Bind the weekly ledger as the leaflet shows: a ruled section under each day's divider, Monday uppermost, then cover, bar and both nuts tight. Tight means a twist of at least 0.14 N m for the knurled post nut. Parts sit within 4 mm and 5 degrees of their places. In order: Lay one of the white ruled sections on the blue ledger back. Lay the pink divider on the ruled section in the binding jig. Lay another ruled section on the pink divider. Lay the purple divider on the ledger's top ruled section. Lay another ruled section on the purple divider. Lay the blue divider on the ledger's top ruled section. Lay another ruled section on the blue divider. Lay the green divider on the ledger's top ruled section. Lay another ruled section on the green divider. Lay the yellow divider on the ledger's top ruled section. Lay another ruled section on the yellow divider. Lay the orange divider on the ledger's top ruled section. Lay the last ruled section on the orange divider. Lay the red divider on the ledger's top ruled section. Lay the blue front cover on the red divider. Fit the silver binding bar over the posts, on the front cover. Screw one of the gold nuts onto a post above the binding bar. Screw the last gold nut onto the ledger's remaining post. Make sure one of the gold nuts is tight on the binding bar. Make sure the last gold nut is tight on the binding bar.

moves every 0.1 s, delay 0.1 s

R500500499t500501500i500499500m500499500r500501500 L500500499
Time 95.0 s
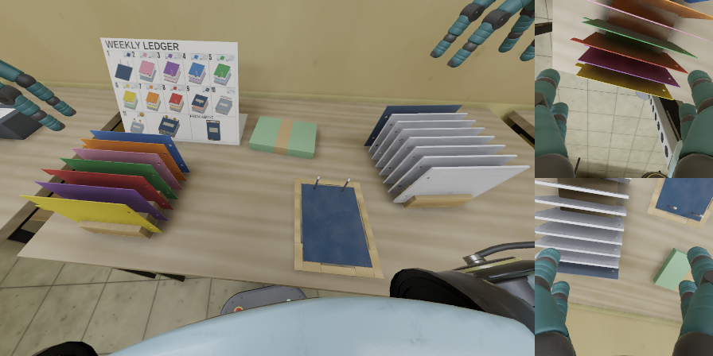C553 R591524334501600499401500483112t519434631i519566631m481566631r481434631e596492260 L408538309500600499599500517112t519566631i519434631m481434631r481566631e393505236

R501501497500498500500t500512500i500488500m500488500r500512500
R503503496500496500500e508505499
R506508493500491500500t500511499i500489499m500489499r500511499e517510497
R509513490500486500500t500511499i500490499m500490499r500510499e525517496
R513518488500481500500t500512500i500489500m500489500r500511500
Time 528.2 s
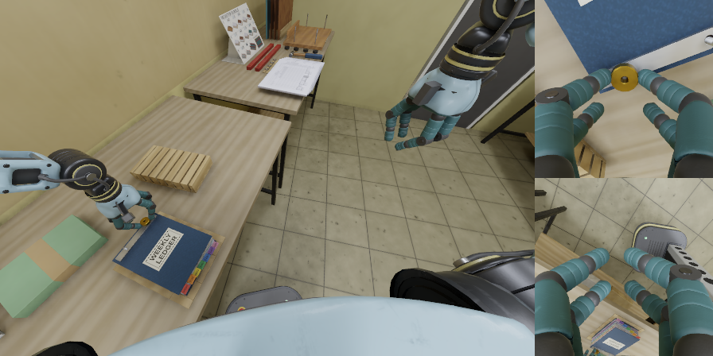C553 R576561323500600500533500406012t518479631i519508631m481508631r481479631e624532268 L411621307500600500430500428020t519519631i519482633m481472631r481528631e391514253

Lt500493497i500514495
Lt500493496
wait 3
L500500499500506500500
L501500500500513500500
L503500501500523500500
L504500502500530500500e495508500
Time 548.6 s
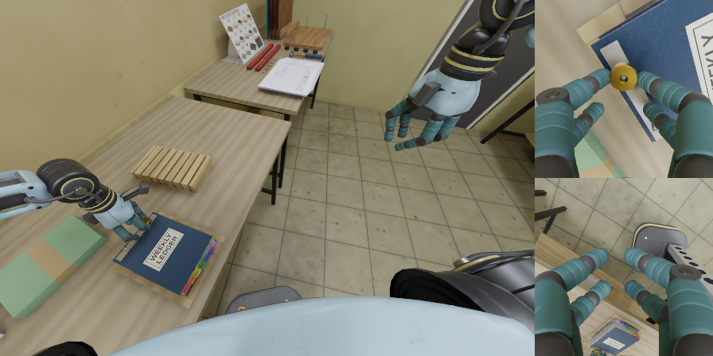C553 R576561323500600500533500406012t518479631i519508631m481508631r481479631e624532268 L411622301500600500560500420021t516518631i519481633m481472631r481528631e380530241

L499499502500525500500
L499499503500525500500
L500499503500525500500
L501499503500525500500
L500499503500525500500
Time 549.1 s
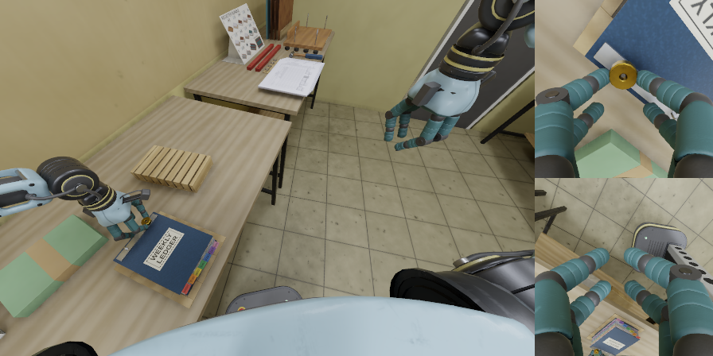C553 R576561323500600500533500406012t518479631i519508631m481508631r481479631e624532268 L410622303500600500529500404021t518518631i519481633m481472631r481528631e380530242

L500499503500525500500
L500499503500525500500
L500499503500525500500
L500499503500526500500
L500499503501524500500t500499501
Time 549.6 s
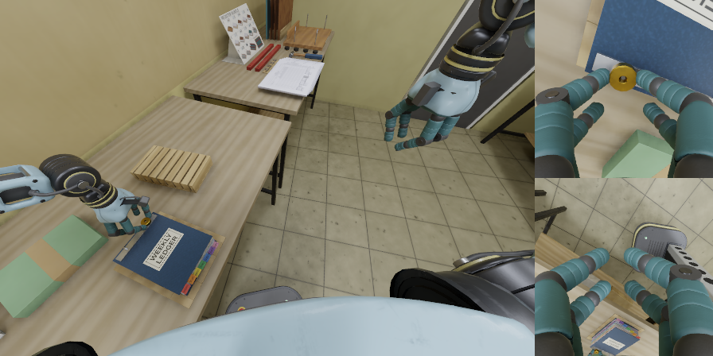C553 R576561323500600500533500406012t518479631i519508631m481508631r481479631e624532268 L410622304500600500495500400021t519518631i519480633m481472631r481528631e380530243

L500499502501520500500t500498501
L499500501501514500500t500497501
Lt500494500
L500500499t499492499
Lt499491497
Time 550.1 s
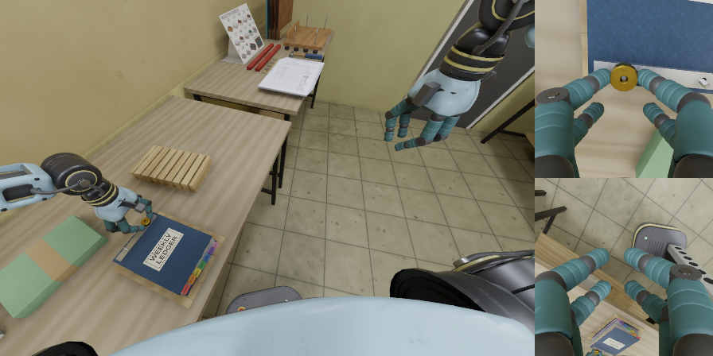C553 R576561323500600500533500406012t518479631i519508631m481508631r481479631e624532268 L410622305500600501473501404021t519518633i519481633m481472631r481528631e381530244

hold
hold
Lt500515500i500490500
Lt500514499i500491500
Lt500514499i500491500
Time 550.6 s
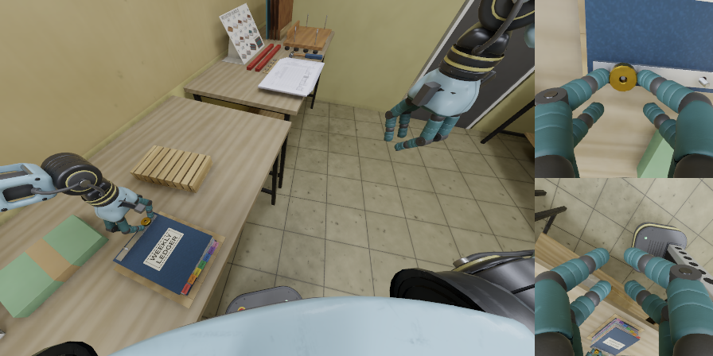C553 R576561323500600500533500406012t518479631i519508631m481508631r481479631e624532268 L410622305500600501473501404036t518527632i519475633m481472631r481528631e381530244

Lt500508499i500494499
Lt500501500i500498499
Lt500497500i500500498
Lt500496500
Lt500497500
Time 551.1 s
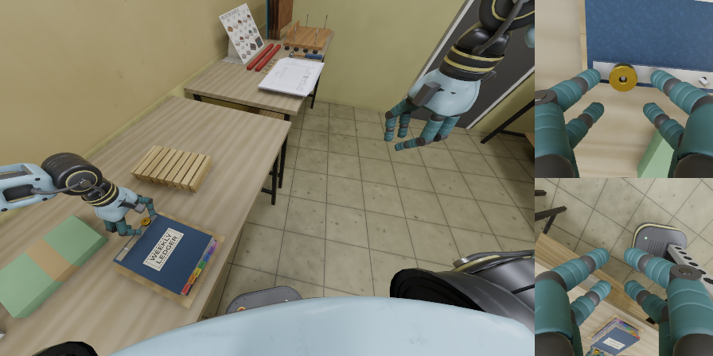C553 R576561323500600500533500406012t518479631i519508631m481508631r481479631e624532268 L410622305500600501473501404043t518530631i519471632m481472631r481528631e381530244

hold
hold
L500499497500490500500
L500499496500478500500
L500499493500461500500e498502495
L501499491500447500500
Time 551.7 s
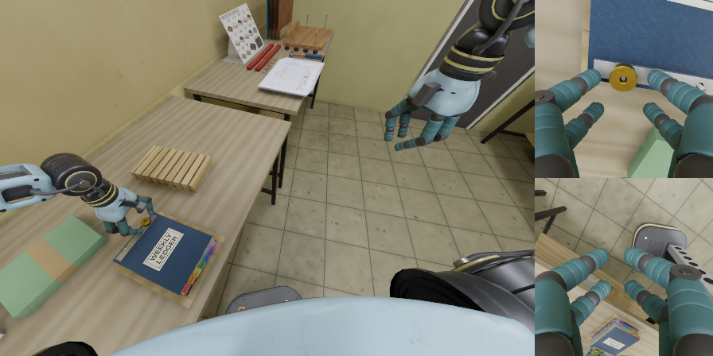C553 R576561323500600500533500406012t518479631i519508631m481508631r481479631e624532268 L410621304499600501491501400041t518529631i519471631m481472631r481528631e380530243

L502500489500438500500
L504500489500434499500
L505500490500433499500
L507499491500433499500
L508499493500433500500e500499500
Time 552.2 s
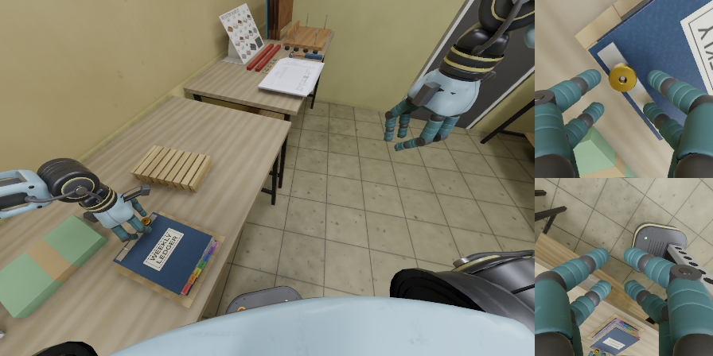C553 R576561323500600500533500406012t518479631i519508631m481508631r481479631e624532268 L411622301500600500571500430041t518529631i519471631m481472631r481528631e380530241

L509499494500433500500
L510499496500433500500
L510500498500433500500
L511500500500433500500
L511500502500432500500
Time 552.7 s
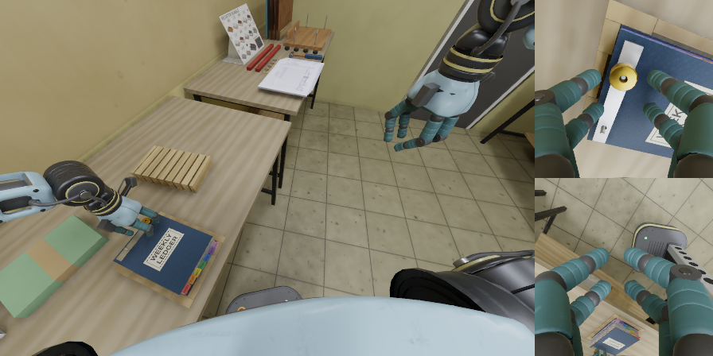C553 R576562323500600500533500406012t518479631i519508631m481508631r481479631e624532268 L414622300500600500599500514041t518529631i519471631m481472631r481528631e381528243

L510499503500432499500
L508499505500432499500
L506500506500433499500
L505500507500433500500e507495513
L504500508500433500500
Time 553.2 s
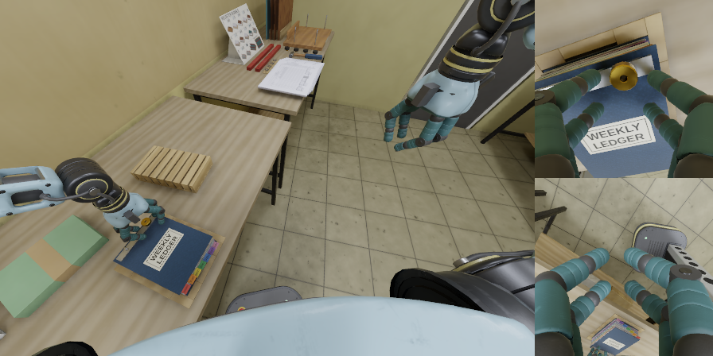C553 R576562323500600500533500406012t518479631i519508631m481508631r481479631e624532268 L417622302501600500548500588041t518529631i519471631m481472631r481528631e383525247

L502499509500433500500
L500499509500433500500
L498500509500433500500
L496500508500432500500
L494499507500432500500e505495507
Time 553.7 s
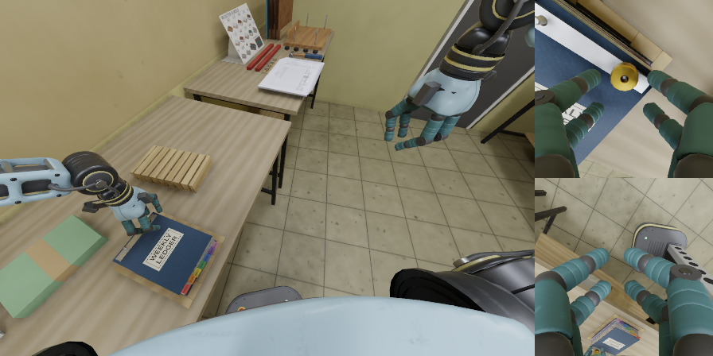C553 R576561323500600500533500406012t518479631i519508631m481508631r481479631e624532268 L417621305501600500459500591041t518529631i519471631m481472631r481528631e386522252

L493499507501433500500
L492499506500433500500
L491500504500433500500
L489500502500433500500
L490499500500433500500e504494501
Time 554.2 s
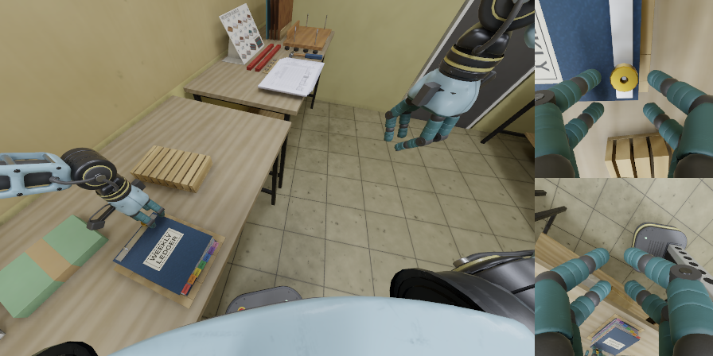C553 R576561323500600500533500406012t518479631i519508631m481508631r481479631e624532268 L415622307500600500402500522041t518529631i519471631m481472631r481528631e388520253

L490499498500434500500
L492499498500443500500
L493499497500455500500
L496499498500471500500
L498499498
